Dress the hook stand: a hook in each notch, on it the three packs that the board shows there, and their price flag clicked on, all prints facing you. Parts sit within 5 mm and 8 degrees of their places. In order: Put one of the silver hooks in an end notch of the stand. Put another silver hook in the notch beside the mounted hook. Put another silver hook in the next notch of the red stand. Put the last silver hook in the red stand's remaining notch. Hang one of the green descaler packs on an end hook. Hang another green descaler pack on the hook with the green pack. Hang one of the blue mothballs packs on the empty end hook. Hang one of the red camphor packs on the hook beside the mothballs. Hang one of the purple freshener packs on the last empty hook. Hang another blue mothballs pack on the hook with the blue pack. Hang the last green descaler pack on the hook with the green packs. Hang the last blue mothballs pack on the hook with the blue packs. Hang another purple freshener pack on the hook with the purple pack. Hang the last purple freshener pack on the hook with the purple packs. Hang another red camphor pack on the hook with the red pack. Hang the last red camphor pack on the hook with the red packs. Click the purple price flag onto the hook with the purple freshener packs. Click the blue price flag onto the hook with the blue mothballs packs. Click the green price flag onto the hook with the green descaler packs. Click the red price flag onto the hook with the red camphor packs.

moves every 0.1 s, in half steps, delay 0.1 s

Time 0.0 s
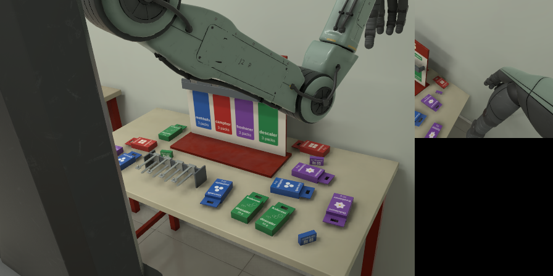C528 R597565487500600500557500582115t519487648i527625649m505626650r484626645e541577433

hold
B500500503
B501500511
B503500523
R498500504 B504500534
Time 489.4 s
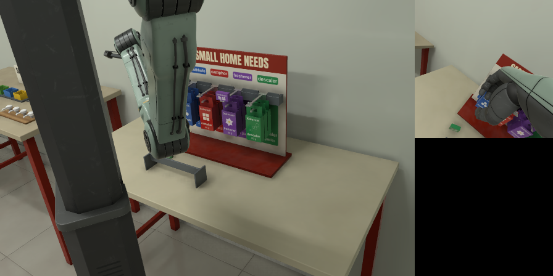C528 R442620571495598519542485589032t519531648i531582650m508582650r487548579e465610462

R484562499496492498500
R490568500493494498500
R492572503493496498500
R496572508496496498500
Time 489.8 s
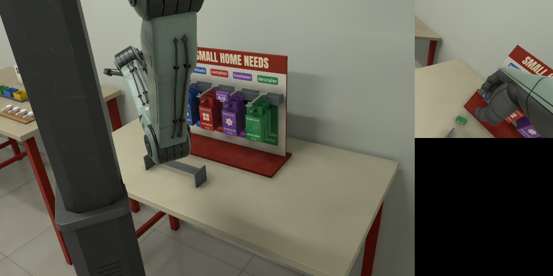C528 R439634571497599514538488592032t519531648i531582650m508582650r487548579e465611459

R501572512496498498500
R505570514494498499500
R505566514494498499500
R504566512493498498500
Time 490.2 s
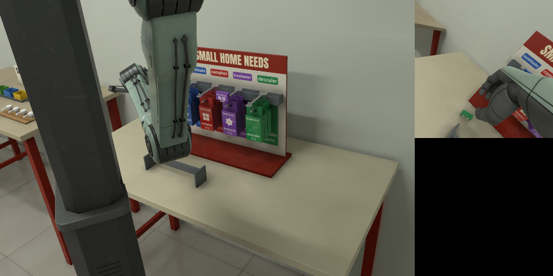C528 R439651573498600509535492593032t519531648i531582650m508582650r487548579e466611459

R506568511493500498500
R510570510494500499500
R512570509494500499500
R512562506494500499500
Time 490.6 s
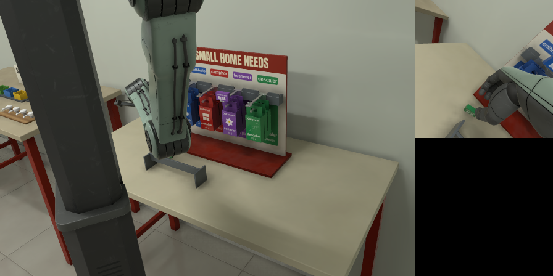C528 R441667575499600504535497594032t519531648i531582650m508582650r487548579e466610462

R511548504494500499500
R507532502
R504514502500500500500
hold
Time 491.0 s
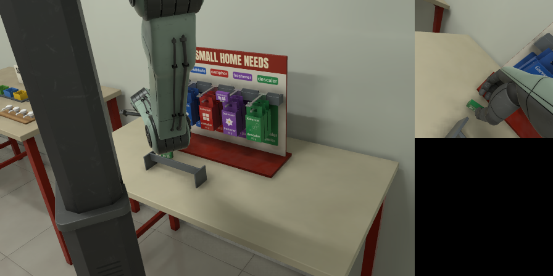C528 R443676576500600500535500594032t519531648i531582650m508582650r487548579e465608466

R500498500500500500500
hold
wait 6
R500504500
R502510499
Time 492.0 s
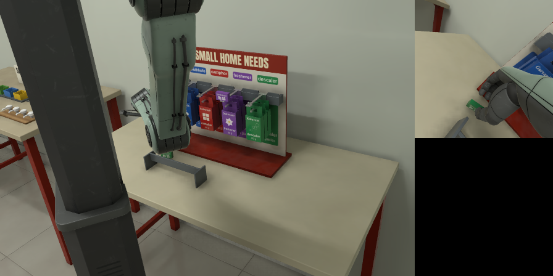C528 R443676576500600500535500594032t519531648i531582650m508582650r487548579e465608466

R502510499
R500510500
R500510500
R500510500
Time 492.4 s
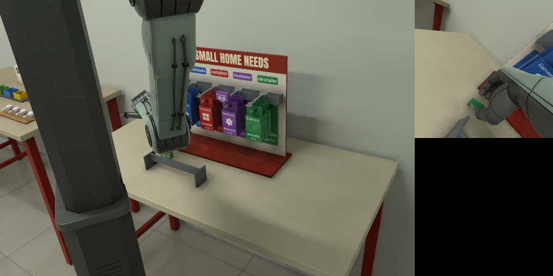C528 R443678576500600500535500594032t519531648i531582650m508582650r487548579e465608466

R500512500
R501512502
R501510502500498500500
R502510499
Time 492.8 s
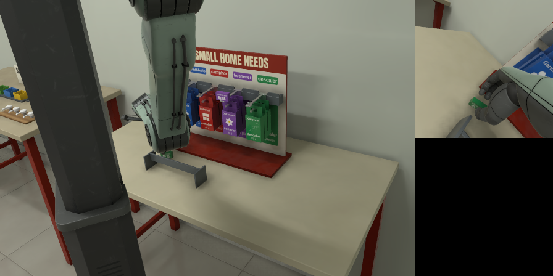C528 R443681576500600500535500594032t519531648i531582650m508582650r487548579e465608467

R502510499
R501510502
R501508502
R502510499
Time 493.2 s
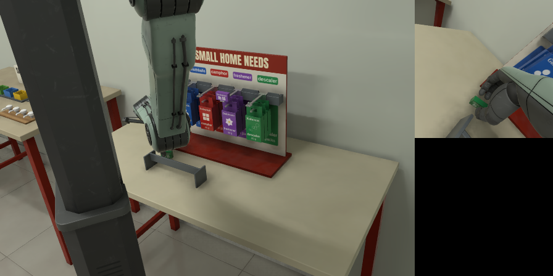C528 R443683577500600500534500594032t519531648i531582650m508582650r487548579e465608467

R500510500
hold
R500500500
hold
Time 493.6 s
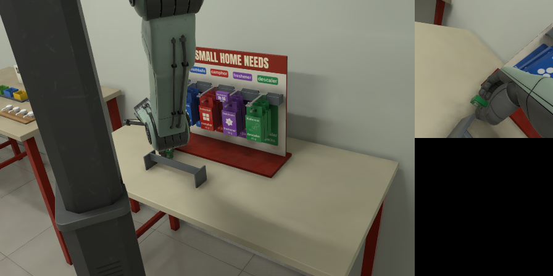C528 R444685577500600500534500594032t519531648i531582650m508582650r487548579e465607468

hold
Rt501501500i500499500m500499500
Rt501504500i500495500m500495500
Rt500504500
Rt500504500i500495500m500495500
Rt500504500i500495500m500495500
Ri500495500m500495500
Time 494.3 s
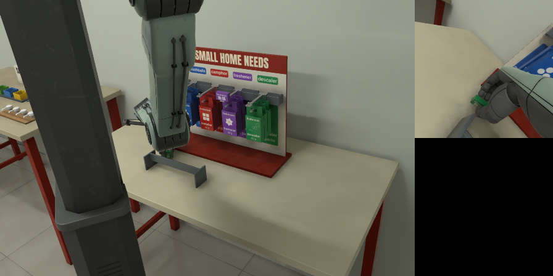C528 R444685577500600500534500594023t520535648i531577650m508577650r487548579e465607468

Rt500503500i500495500m500495500
Rt500504500i500495500m500495500
Ri500495500m500495500
Rt500499500m500498500
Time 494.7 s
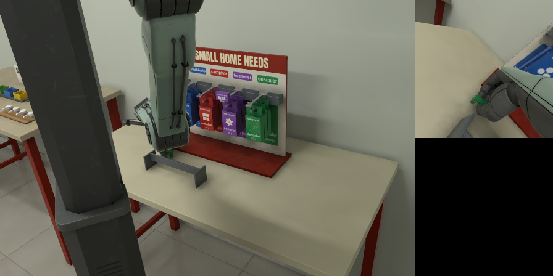C528 R444685577500600500534500594013t520539649i531570650m508570650r487548579e465607468

Rt500507498i499497499m500497498r500500499
Rt501517495i498494497m500494496r500500497
Rt502524492i498491496m499491495r500500496
Ri498490496
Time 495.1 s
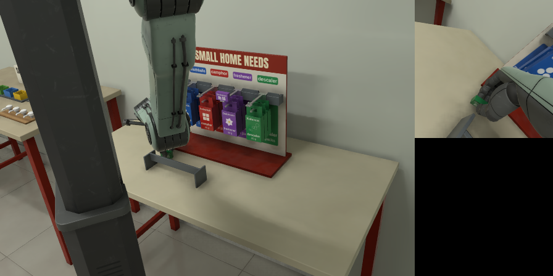C528 R444685577500600500534500594010t519540648i531568650m508569650r487548578e465607468

Ri498489496m499489495r500500497
Rr500500497
Rr500500497
Rr500501497
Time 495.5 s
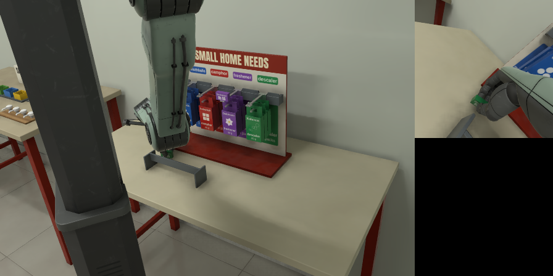C528 R444685577500600500534500594008t519541648i530568650m508568649r487549574e465607468

hold
Rr500501497
hold
hold
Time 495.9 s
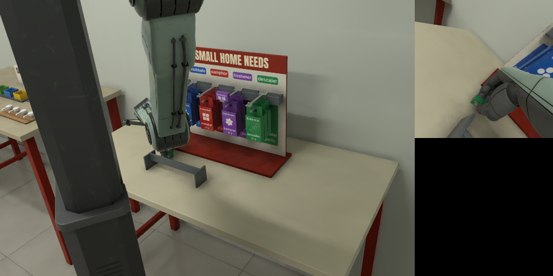C528 R444685577500600500534500594008t519541648i530568650m508568649r487550570e465607468

R499482498r500502498
R496460495
R496442488
R498434481501498502500
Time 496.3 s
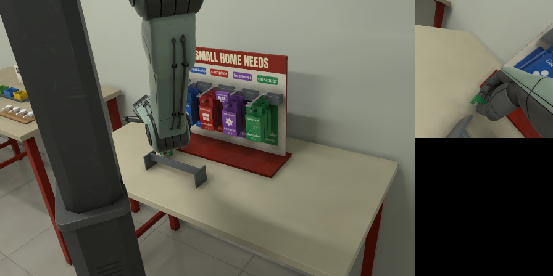C528 R443681576500600500534500594008t519541648i530568650m508568649r487552567e465608466

R503428480503498500500
R509430476503498500500
R516432468503498500500
R523436460504498502500
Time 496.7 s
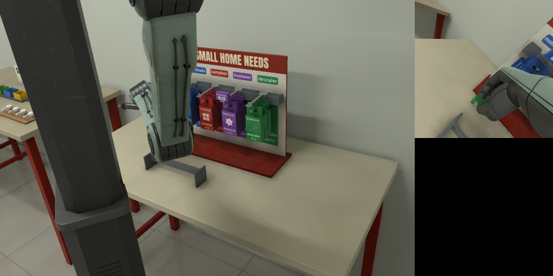C528 R444665572499600503532498595008t519541648i530568650m508568649r487552567e468612459

R527434460504498502500
R530432460
R534436462503500500500
R538440467504502502500
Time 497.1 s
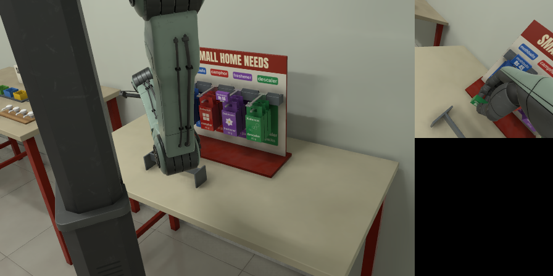C528 R449650563498600506531495595008t519541648i530568650m508568649r487552567e472615450

R542442466504502502500
R547440463503504500500
R551442462503504500500
R552444463504504502500
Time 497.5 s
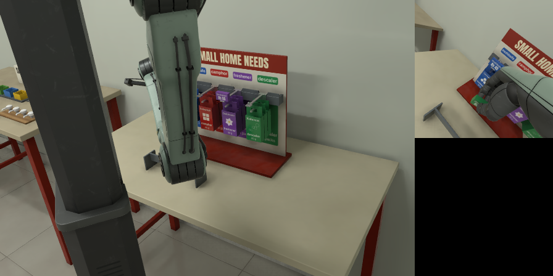C528 R458637555497599510533492594008t519541648i530568650m508568649r487552567e475617443

R556444465506506501500
R560446467504508499500
R560450467502508499500
R562456466500508497500
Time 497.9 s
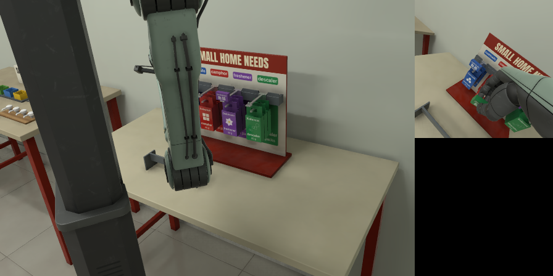C528 R470624547496599515537488592008t519541648i530568650m508568649r487552567e478618438

R563462468499508498500
R567466470496510498500
R571470472493512498500
R572474476493512498500
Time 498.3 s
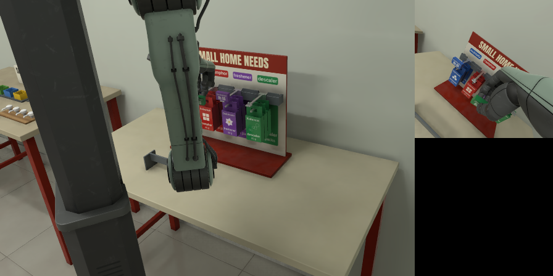C528 R484615540498599515542488590008t519541648i530568650m508568649r487552567e480618437

R577478483490512497500
R580484487489512498500
R580488493489512498500
R580494500489512498500
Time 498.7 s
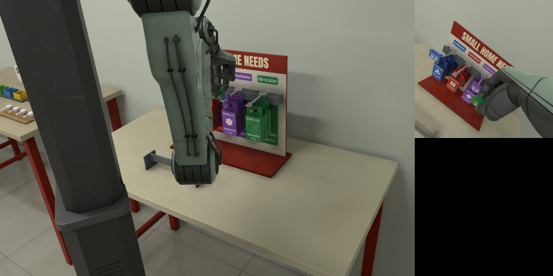C528 R501610535499600509550493586008t519541648i530568650m508568649r487552567e483617442

R578500507489510498500
R571508512490506500500
R556514518494504499500
R537514522
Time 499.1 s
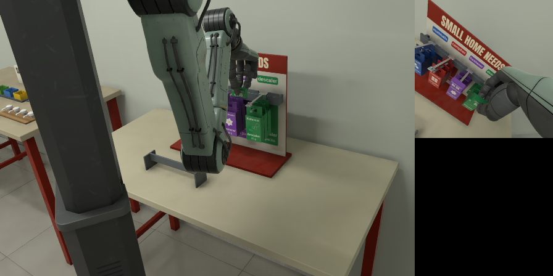C528 R518610536499600501556500583008t519541648i530568650m508568649r487552567e489615450

R516508515m499490496
R505502504
R500500500
hold
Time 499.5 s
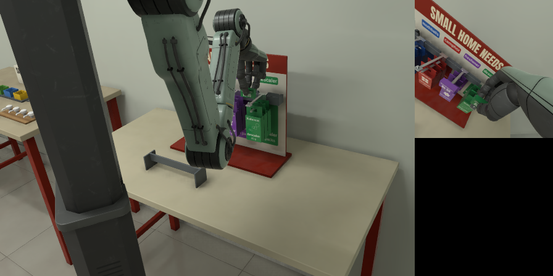C528 R523613539499600500556500583008t519541648i530568650m507568650r487552567e490614452

hold
hold
hold
R500500500
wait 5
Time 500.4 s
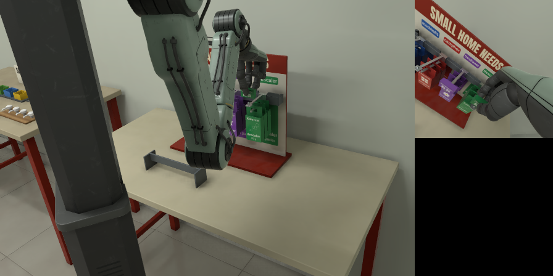C528 R523613539500600500557500583008t519541648i530568650m507568650r487552567e490614452

R500500500
hold
R500502500
R500506503
R501508504
R501508504
R501508502
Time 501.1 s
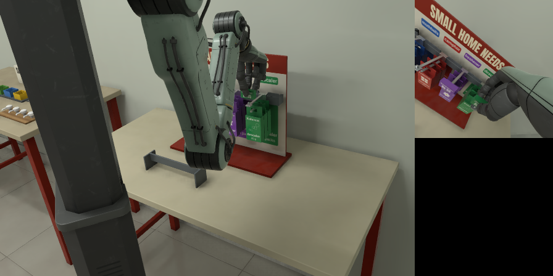C528 R523614540500600500557500582008t519541648i530568650m507568650r487552567e490615452

R500508500
R502508499
R502508499
R502508499
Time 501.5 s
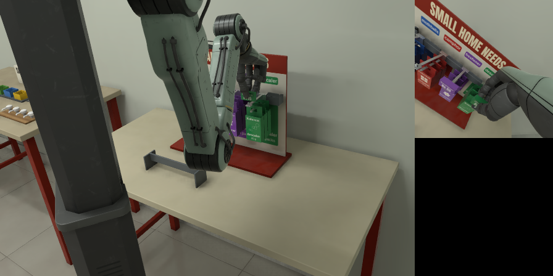C528 R523616540500600500557500583008t519541648i530568650m507568650r487552567e490615451

R500506500
R498504501
R498504501
R500506500
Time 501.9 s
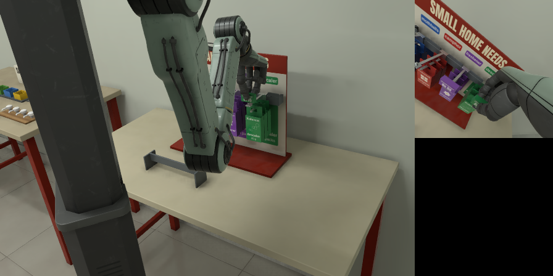C528 R523617540500600500556500583008t519541648i530568650m507568650r487552567e490615450

R500506500
R500504500
R502506499
R502508499
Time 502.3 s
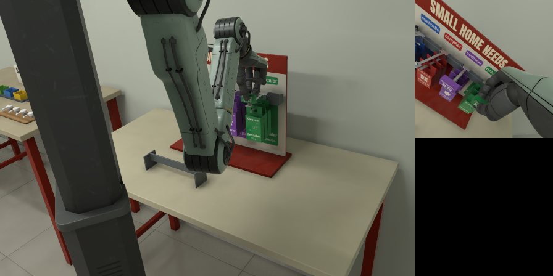C528 R523618540500600500556500583008t519541648i530568650m507568650r487552567e489615449

R500510500
hold
R502500499
hold
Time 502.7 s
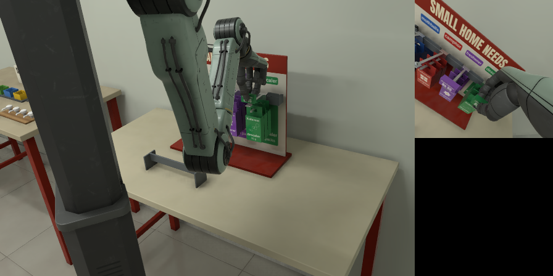C528 R523618540500600501556500583008t519541648i530569650m507568650r487552567e489615449

hold
hold
hold
hold
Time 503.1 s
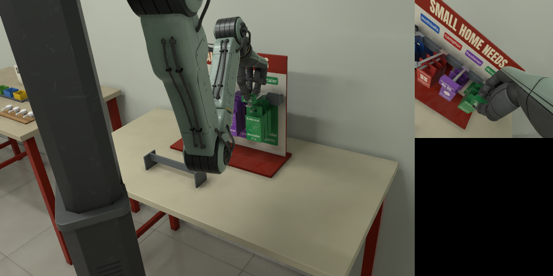C528 R523618540500600500557500582008t519541648i530569650m507568650r487552567e489615449

hold
hold
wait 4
R499500498
R499500496
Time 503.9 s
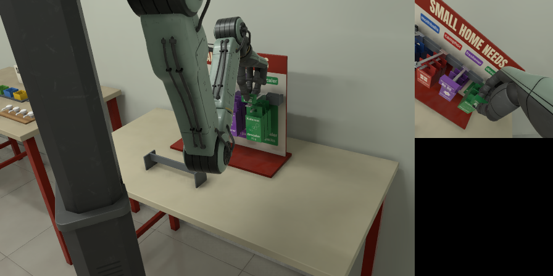C528 R523618540500600500557500582008t519541648i530569650m507568650r487552567e489615449

R499500496
R499500498
R499502498
R500504500
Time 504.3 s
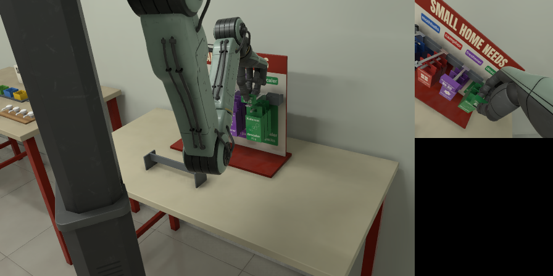C528 R523618539500600500557500582008t519541648i530569650m507568650r487552567e489616449

R500504500
R500504500
R500504500
R500504500
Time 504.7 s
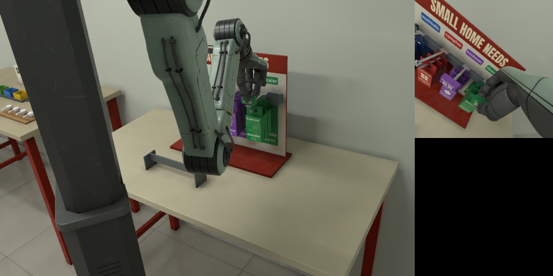C528 R523619539500600500557500583008t519541648i530569650m507568650r487552567e489616448

R499504498
R499504498
R499504498
R499504498
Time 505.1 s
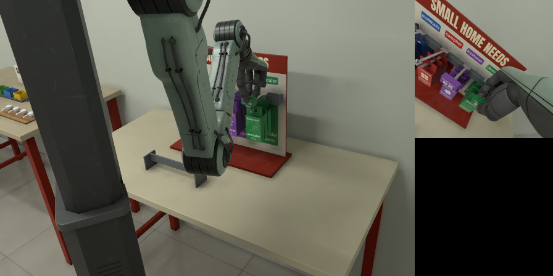C528 R523620539500600500557500582008t519541648i530569650m507568650r487552567e489616448

R499506498
hold
R500504500
hold
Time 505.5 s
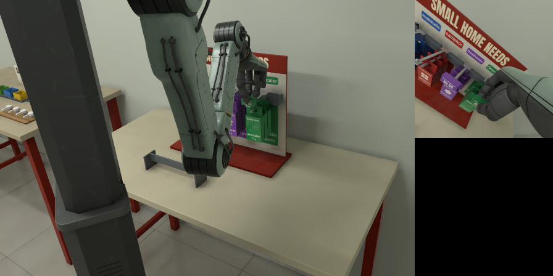C528 R523620539500600501556499583008t519541648i530569650m507568650r487552567e489616447

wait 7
R500502500
R500500500
hold
R500500500
hold
hold
hold
hold
R500498500
Rt501521493
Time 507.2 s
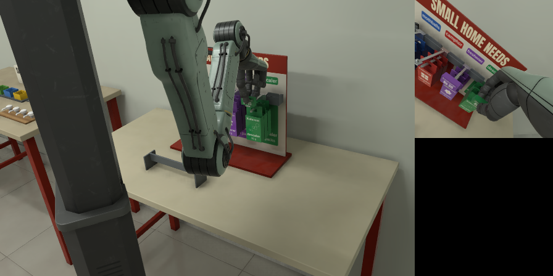C528 R523620539500600500557500583008t519541648i530568650m507568650r487552567e489616447

R500496500
R500494500498500501500
hold
hold
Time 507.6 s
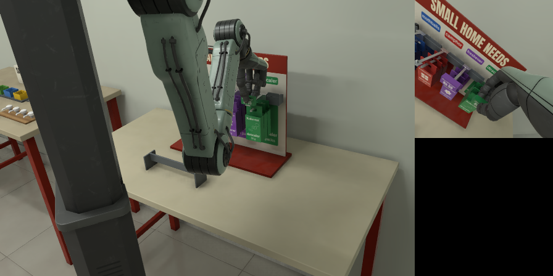C528 R523619539500600500557500582008t519541648i530568650m507568650r487552567e489616448

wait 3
R499500498t500511497i499494498m500495498
R499502498t500501500i500500501m500499500
Rt500499500i500501500m500501500
hold
